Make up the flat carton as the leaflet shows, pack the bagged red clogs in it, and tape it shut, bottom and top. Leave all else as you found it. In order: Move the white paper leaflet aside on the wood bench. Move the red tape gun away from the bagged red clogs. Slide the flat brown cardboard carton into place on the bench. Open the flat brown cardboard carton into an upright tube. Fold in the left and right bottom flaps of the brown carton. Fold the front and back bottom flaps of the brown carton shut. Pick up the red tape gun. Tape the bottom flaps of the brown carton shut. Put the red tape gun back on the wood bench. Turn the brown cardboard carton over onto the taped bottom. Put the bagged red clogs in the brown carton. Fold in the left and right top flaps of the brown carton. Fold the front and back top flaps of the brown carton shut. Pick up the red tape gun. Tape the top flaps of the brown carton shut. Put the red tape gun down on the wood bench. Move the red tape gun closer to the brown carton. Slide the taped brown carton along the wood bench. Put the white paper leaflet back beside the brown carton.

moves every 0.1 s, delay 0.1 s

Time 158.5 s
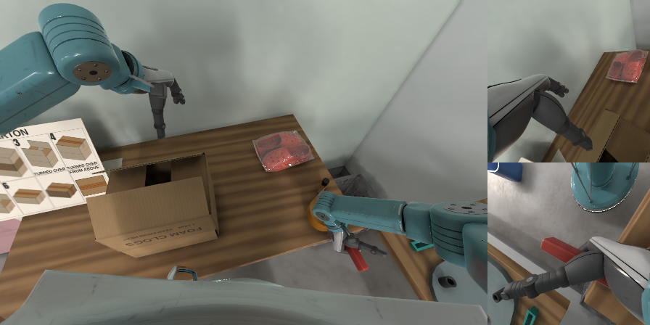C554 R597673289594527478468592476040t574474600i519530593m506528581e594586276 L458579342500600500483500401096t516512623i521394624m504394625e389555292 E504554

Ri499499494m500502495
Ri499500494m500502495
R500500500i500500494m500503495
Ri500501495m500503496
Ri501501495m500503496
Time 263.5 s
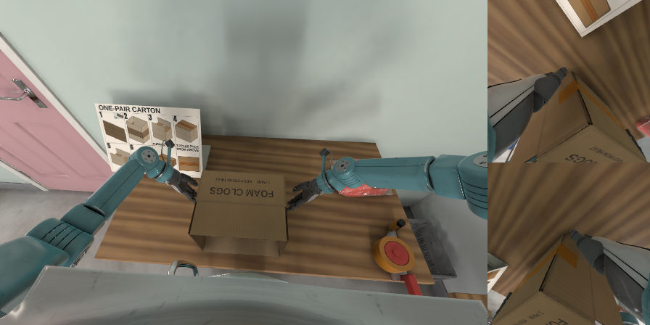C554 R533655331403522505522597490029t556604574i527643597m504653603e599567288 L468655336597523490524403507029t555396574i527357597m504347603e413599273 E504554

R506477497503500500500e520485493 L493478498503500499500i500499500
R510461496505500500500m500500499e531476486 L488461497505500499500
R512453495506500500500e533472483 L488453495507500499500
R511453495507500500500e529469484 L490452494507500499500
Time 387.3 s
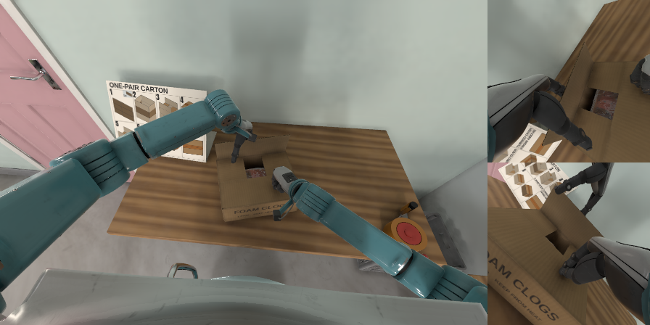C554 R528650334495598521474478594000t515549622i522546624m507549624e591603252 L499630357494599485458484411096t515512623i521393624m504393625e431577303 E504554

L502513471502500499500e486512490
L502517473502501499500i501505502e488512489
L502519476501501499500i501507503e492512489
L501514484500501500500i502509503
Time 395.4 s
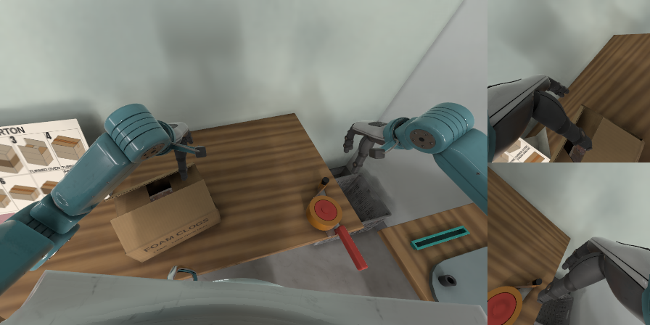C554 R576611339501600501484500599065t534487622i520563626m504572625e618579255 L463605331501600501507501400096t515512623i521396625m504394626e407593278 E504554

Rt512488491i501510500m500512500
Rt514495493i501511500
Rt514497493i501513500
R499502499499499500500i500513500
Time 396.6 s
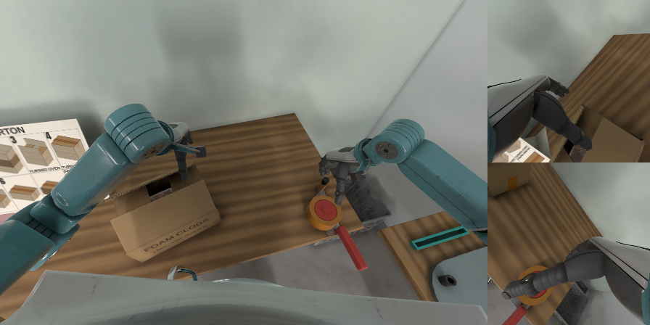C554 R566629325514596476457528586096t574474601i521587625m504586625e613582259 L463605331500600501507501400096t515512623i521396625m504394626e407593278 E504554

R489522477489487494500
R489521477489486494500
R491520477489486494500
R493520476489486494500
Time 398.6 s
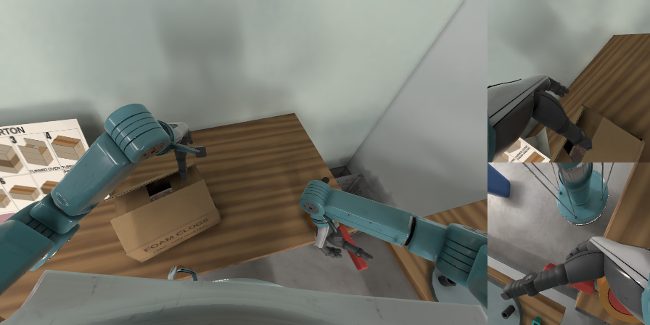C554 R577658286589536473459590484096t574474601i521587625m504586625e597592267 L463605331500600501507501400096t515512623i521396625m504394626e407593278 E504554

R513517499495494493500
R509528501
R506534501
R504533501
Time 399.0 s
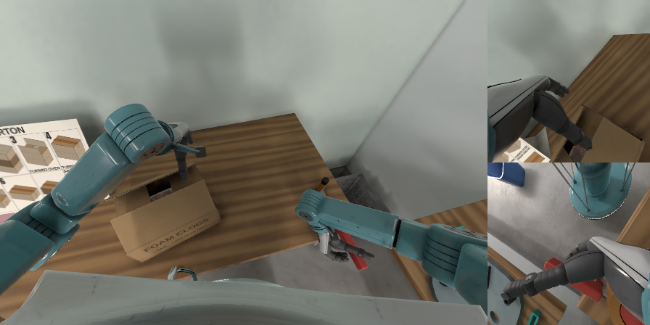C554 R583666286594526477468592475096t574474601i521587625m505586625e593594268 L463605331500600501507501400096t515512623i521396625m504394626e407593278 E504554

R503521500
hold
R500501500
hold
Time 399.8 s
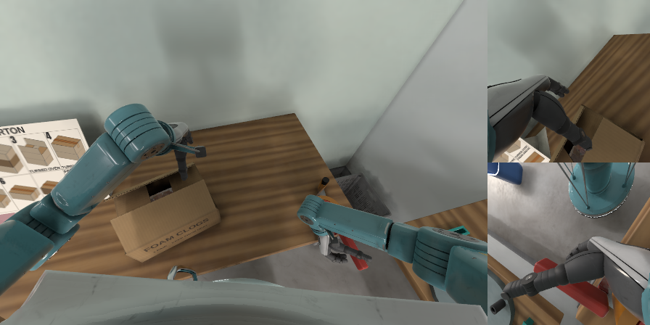C554 R587673287594527478468591475096t574474601i521587625m505586625e589596268 L463605331501600501507501400096t515512623i521396625m504394626e407593278 E504554

R521499507
R517499506
R513499504
R507500502
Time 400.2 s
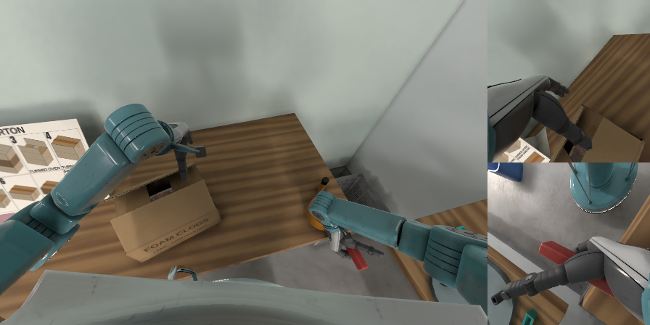C554 R595673289594527478468591475096t574474601i521587625m505586625e593594267 L463605331501600501507501400096t515512623i521396625m504394626e407593278 E504554

R503500501
hold
hold
Ri500493500m500493500
Ri501488501m499488501
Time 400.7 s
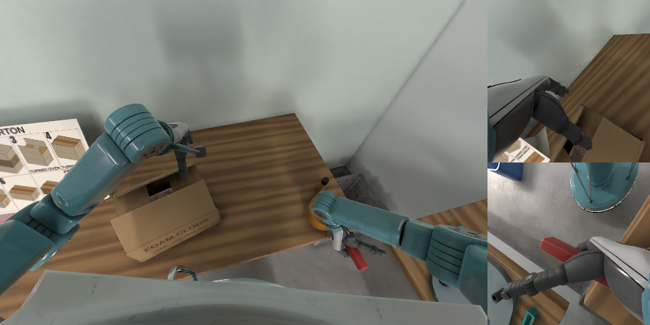C554 R597673290594527478468591475096t574474601i521587625m505586625e594593267 L463605331501600501507501400096t515512623i521396625m504394626e407593278 E504554

Ri502486500m499485498
Ri502482497m500483495
Ri501482496m501483494
Ri499483495m501484493
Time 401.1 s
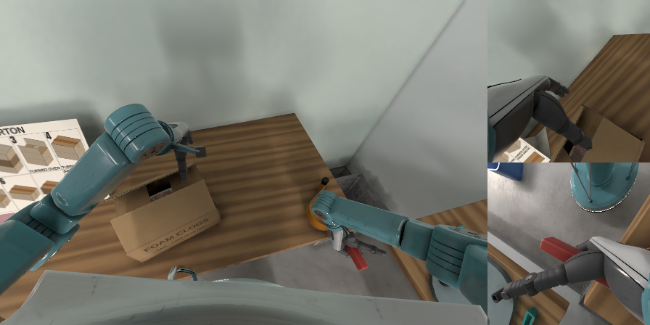C554 R597673290594527478468591475079t574474601i523568624m504568623e594593267 L463605331501600501507501400096t515512623i521396625m504394626e407593278 E504554

Ri498484494m501485492
Ri498484493m500486491
Ri498485492m500487490
Ri498486490m500488489
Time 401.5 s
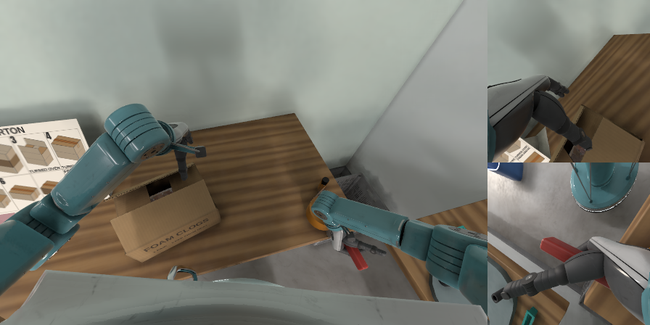C554 R597673290594527478468591475059t574474601i521548617m505549613e594593267 L463605331501600501507501400096t515512623i521396625m504394626e407593278 E504554

Ri498487490m500489489
Ri499490491m500490488
Ri500496494m501494491
Ri500497495m501492487
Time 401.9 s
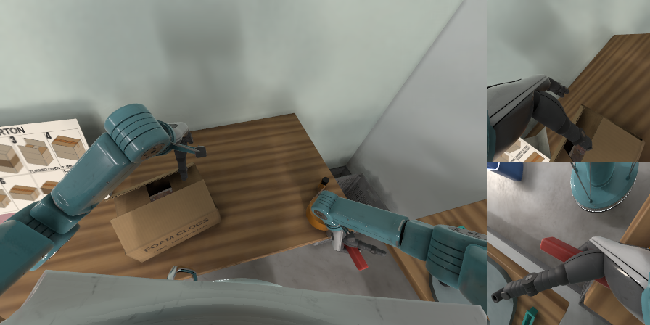C554 R597673290594527478468591475045t574474601i519533605m505535599e594593267 L463605331501600501507501400096t515512623i521396625m504394626e407593278 E504554

Ri500498495m500493487
Ri499498494m500495488
Ri499499495m500498491
Ri500499495m500501494
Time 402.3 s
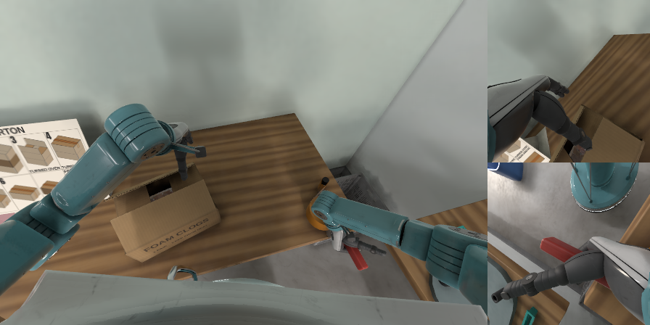C554 R597673290594527478468591475040t574474601i519530598m505528584e594593267 L463605331501600501507501400096t515512623i521396625m504394626e407593278 E504554

Ri500499495m500501495
Ri500499495m500502495
Ri500500495m500502495
Ri500500495m500502495
Ri500500495m500503495
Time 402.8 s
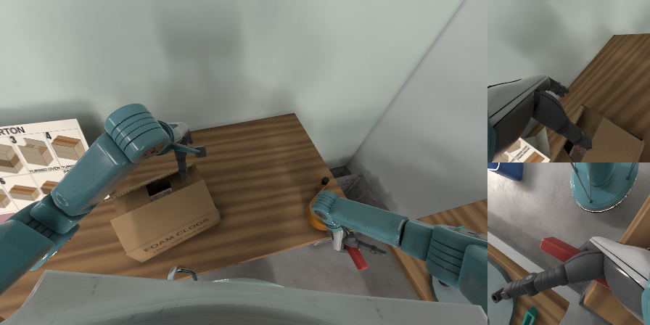C554 R597673290594527478468591475041t574474601i519529590m505531575e594593267 L463605331501600501507501400096t515512623i521396625m504394626e407593278 E504554

Ri500501495m500503496
Ri500501495m500503496
Rt500502501i500501495m500503496
Rt500511506i500501495m500503496
Rt499518509i501501495m500503496
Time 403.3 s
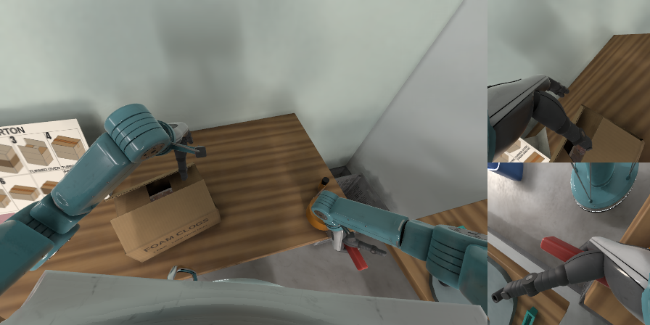C554 R597673290594527478468591475042t574475601i519530583m505535569e594593267 L463605331501600501507501400096t515512623i521396625m504394626e407593278 E504554

Rt497521509i501501495m500503496
Rt495531510i501501495m500503496
Rt494532508i500502495m500503496
Rt494533505i500502495m500503496
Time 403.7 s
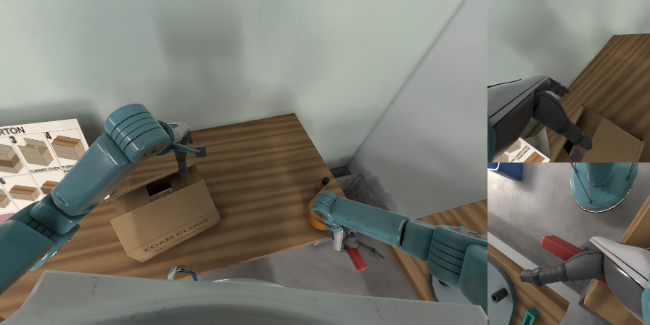C554 R597673290594527478468591475016t571502613i520532576m505536568e594593267 L463605331501600501507501400096t515512623i521396625m504394626e407593278 E504554

Rt492537499i499502496
Rt491536495i499503496m500503496
Rt490535490i499503496
Rt488532487i500503496m500503496
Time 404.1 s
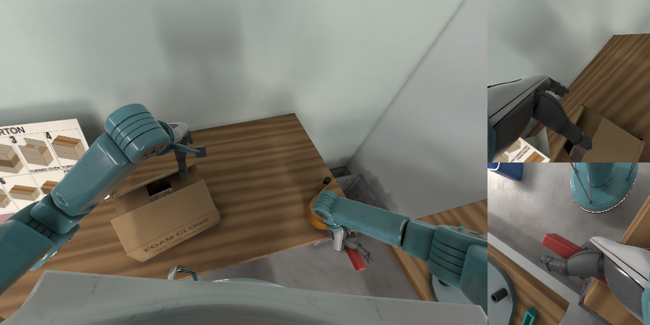C554 R597673290594528478467591475000t563542614i519535572m505537567e595593267 L463605331501600501507501400096t515512623i521396625m504394626e407593278 E504554

Rt486530484m500503495
Rt485527482m500503494
R500500500t484525480
R500494500
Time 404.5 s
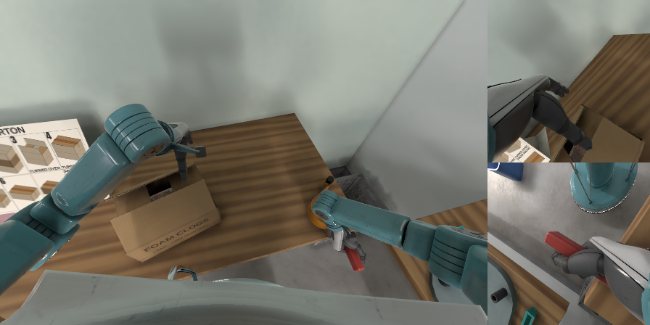C554 R597673290593528478467591475000t554561604i519537572m505538567e595593267 L463605331501600501507501400096t515512623i521396625m504394626e407593278 E504554

R500488500499500499500
R500483500499500502500t499518484m500502496
R500480500499501506500m501503495
R499475500499501513500t499516486m501502493
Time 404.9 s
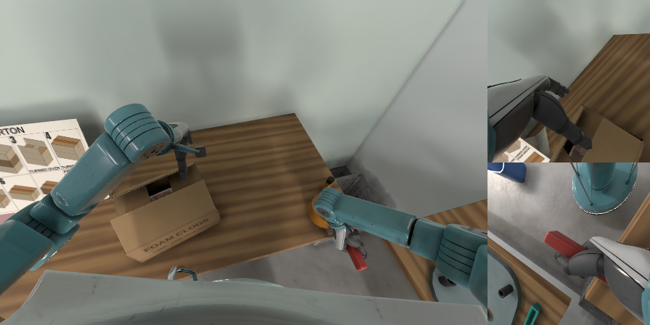C554 R597667289593529478466590474000t551566598i519538572m505540568e597592267 L463605331501600501507501400096t515512623i521396625m504394626e407593278 E504554

R497472499498500519500m502501492
R495467499497500525500m502501490e535474489
R494466500498502527500t494515490i500499496
R492475507506510520500
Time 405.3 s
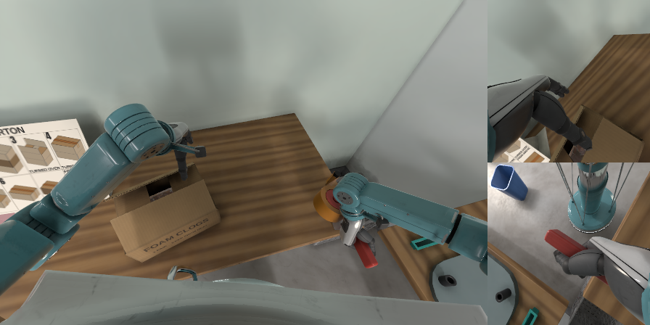C554 R594656289581553476442575470000t554567596i519539572m506540567e609584264 L463605331501600501507501400096t515512623i521396625m504394626e407593278 E504554

R490487512514518511500
R490495516518523506500
R490497517518524505500
R490496518518524507500
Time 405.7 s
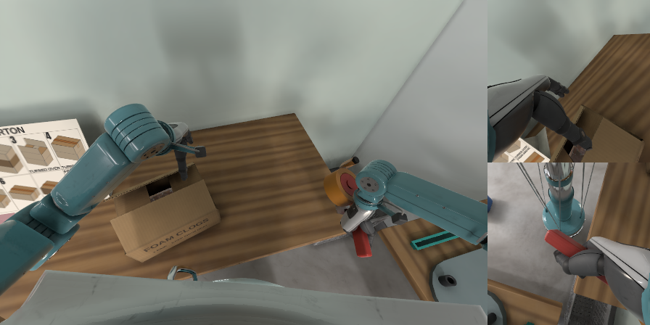C554 R590652294565569468427568500000t554567596i520539572m506539567e616578259 L463605331501600501507501400096t515512623i521396625m504394626e407593278 E504554

R490495519517524508500
R490494521516524508500
R490493522516524509500
R490490524516524510500
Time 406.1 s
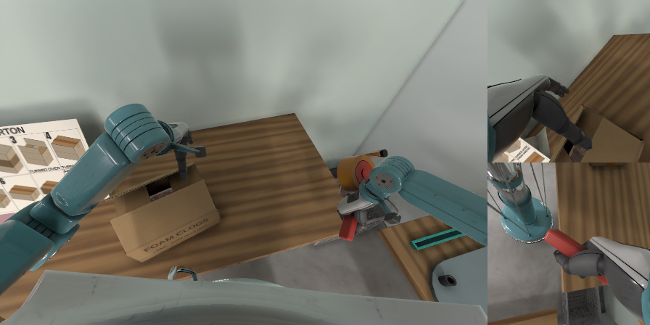C554 R585650302545582465428557541000t554567596i520539572m506539567e619577255 L462605331501600501507501400096t515512623i521396625m504394626e407593278 E504554

R490488525515524511500
R490487525514523512500
R491485525514523513500
R493482525514522514500
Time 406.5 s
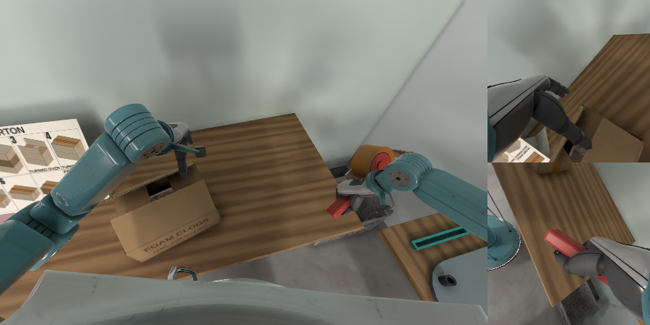C554 R579646313518594471441534573000t554567596i520539572m506539567e621576251 L463605331501600501507501400096t515512623i521396625m504394626e407593278 E504554

R494480525513522515500
R494477525512521516500
R495475525512520516500
R495473524512519517500
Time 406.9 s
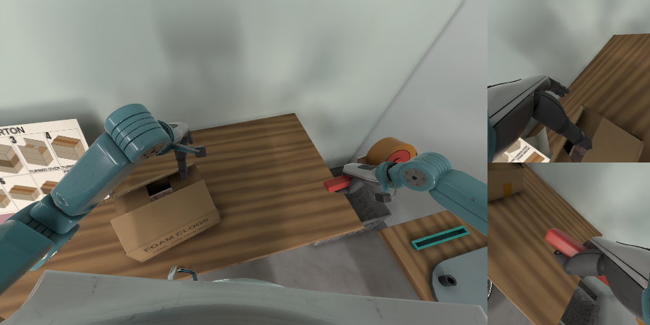C554 R576637324488598486463509593000t554567596i520539572m506539567e623575246 L463605331501600501507501400096t515512623i521396625m504394626e407593278 E504554

R495471522511518519500
R497468521510517520500
R498466520510516521500
R499464518510515522500e503498491
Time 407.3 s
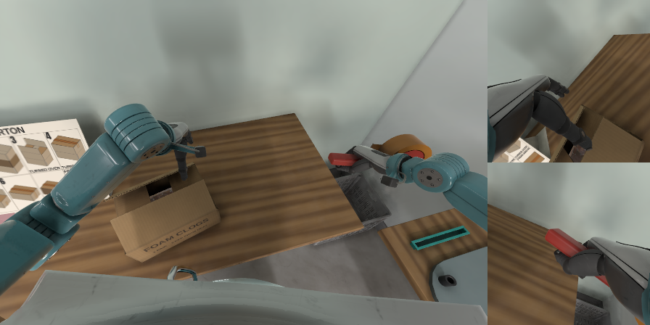C554 R573624335459591508490487599000t554567596i520539572m506539567e624575242 L463605331501600501507501400096t515512623i521396625m504394626e407593278 E504554

R501463516510513523500
R503461514509511523500
R504463512508510522500
R503476507506506514500
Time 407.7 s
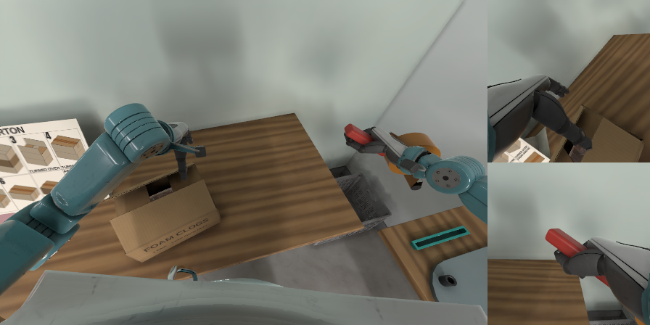C554 R572607342433568529516475596000t554568596i520539572m506539567e625574238 L462604331501600501507501400096t515512623i521396625m504394626e407593278 E504554

R501491502
hold
hold
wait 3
R501501500
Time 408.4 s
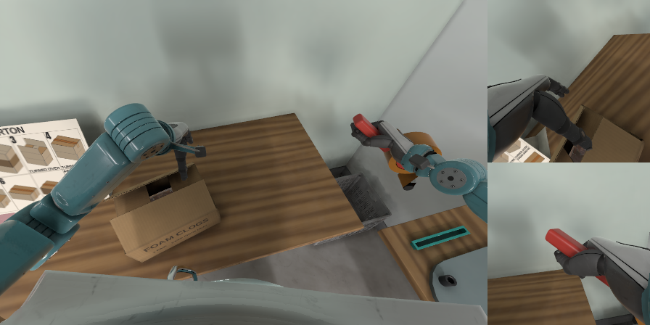C554 R572603343428560534522473594000t554568596i520539572m506539567e626574236 L463604331501600501507501400096t515512623i521396625m504394626e407593278 E504554

hold
hold
hold
R503481502503502509500
R505464504506504521500e496507493
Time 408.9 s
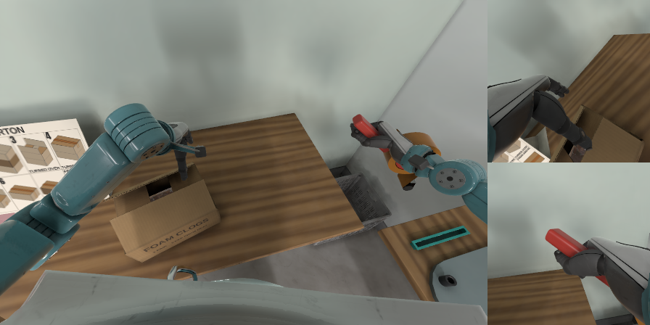C554 R572604343428560534522473594000t554568596i520539572m506539567e625574236 L463604331501600501507501400096t515512623i521396625m504394626e407593278 E504554

R507457502507503525500
R508459498508501526500
R509458494508500526500
R510458491508498526500
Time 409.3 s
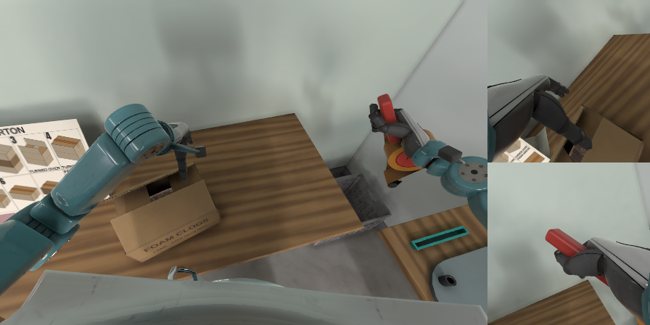C554 R574586344413527542535474590000t553567596i520539572m506539567e618585232 L462605331501600501507501400096t515512623i521396625m504394626e407593278 E504554

R510459488508495526500
R510463485508493526500
R510467482507490525500
R510472482507489523500
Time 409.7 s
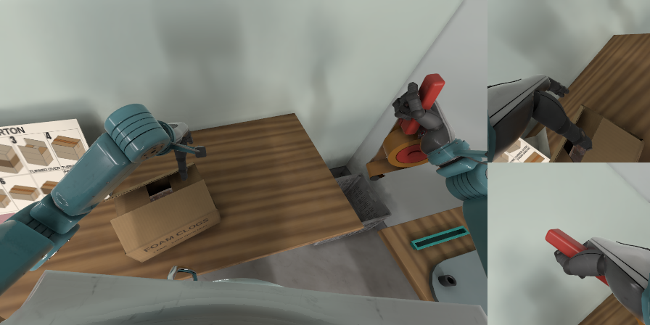C554 R578568339408486537539478589000t553568596i520539572m506539567e606598230 L462605331501600501507501400096t515512623i521396625m504394626e407593278 E504554

R507483488505493514500
hold
R499499499500499500500
R499499500
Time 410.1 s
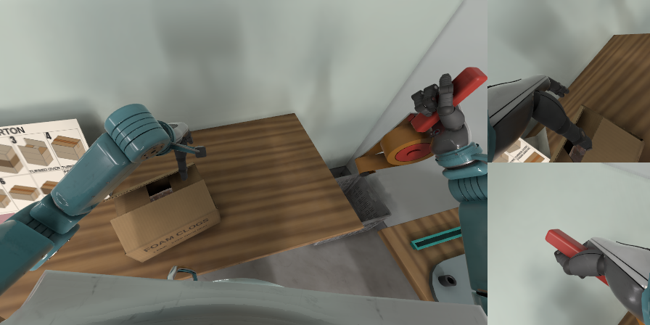C554 R581559334411463526535480592000t553568596i520539572m506539567e600602231 L463605331501600501507501400096t515512623i521396625m504394626e407593278 E504554

hold
R499499500500500498500
hold
B499503501
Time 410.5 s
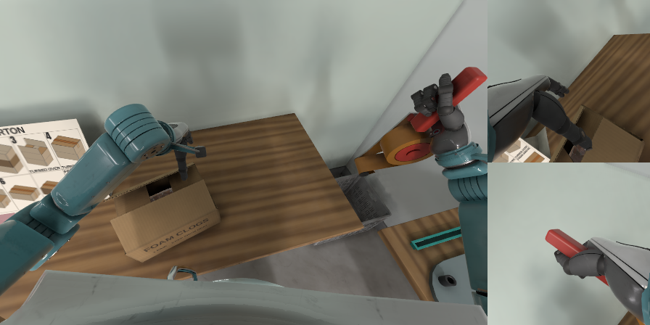C554 R581559334411463526534480592000t553568596i520539572m506539567e600602232 L463605331501600501507501400096t515512623i521396625m504394626e407593278 E504554

B498510505
B495521510
B492532515
B490541519
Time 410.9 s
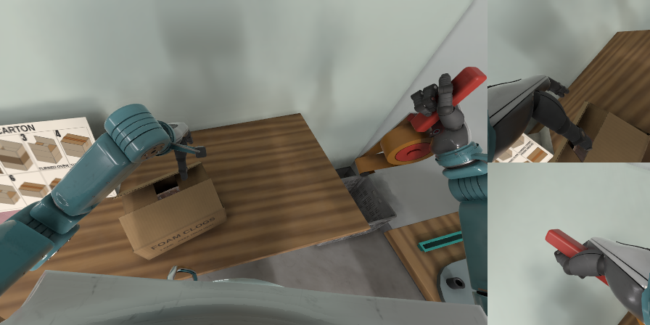C554 R581560334411463526534480592000t553568596i520539572m506539567e601602231 L462605331500600501507501400096t515512623i521396625m504394626e408593279 E504554

B488549522
R499499500 B486555525
B484560528
B483563530
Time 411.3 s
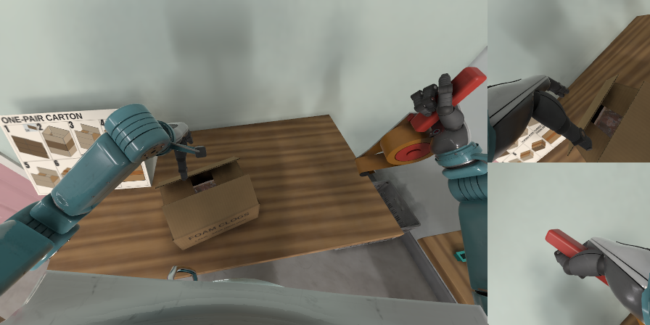C554 R581560334411463525534480592000t553568596i520539572m506539567e603602231 L462605331500600501507501400096t515512623i521396625m504394626e411593279 E504554

B483563530
B484562529
B485559527
B486554525
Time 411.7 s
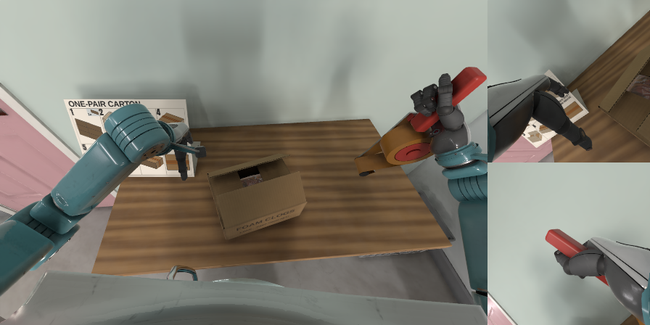C554 R581559334411463525534480592000t553568596i520539572m506539567e603602231 L463605331501600501507501400096t515512623i521396625m504394626e411593279 E504554

B488547522
B490539519
B493529514
B495519509
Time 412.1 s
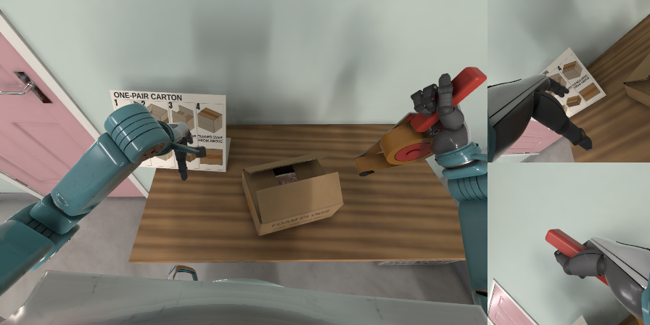C554 R581559334411463526534480592000t553568596i520539572m506539567e602602231 L463605331501600501507501400096t515512623i521396625m504394626e409593279 E504554

B498509504
R502500500499500498500
hold
hold
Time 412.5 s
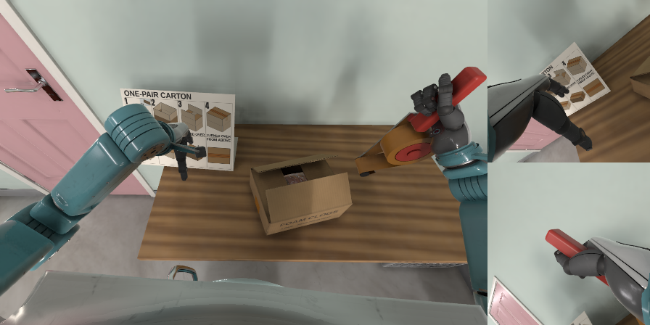C554 R581559334410464526534481592000t553568596i520539572m506539567e600602231 L463605331501600501507501400096t515512623i521396625m504394626e407593278 E504554

hold
hold
hold
hold
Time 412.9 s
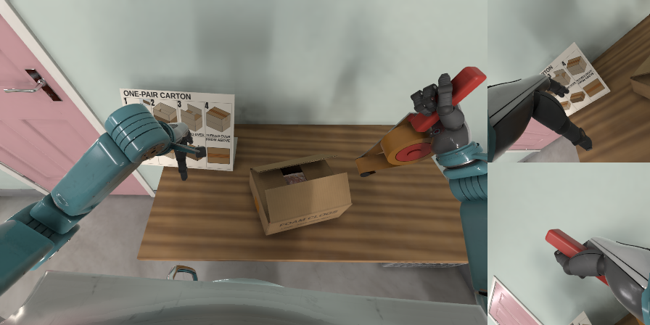C554 R581559334410464526534481592000t553568596i520539572m506539567e600601231 L463605331501600501507501400096t515512623i521396625m504394626e407593278 E504554

L500499500
R499498500e503502500 Le501503503
Re506506501 Le502507506
R500498500e509508501 Le503510510
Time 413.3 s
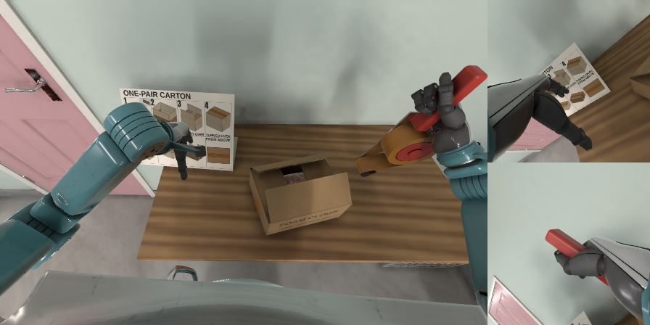C554 R581558334410464526534481592000t553568596i520539572m506539567e601601231 L463604331501600501507501400096t515512623i521396625m504394626e407592278 E504554

Re511509501 Le505512512
Re512509501 Le504511513
R500499499e511509501 Le496502516
R500500500e509507501 L500500500e489494517
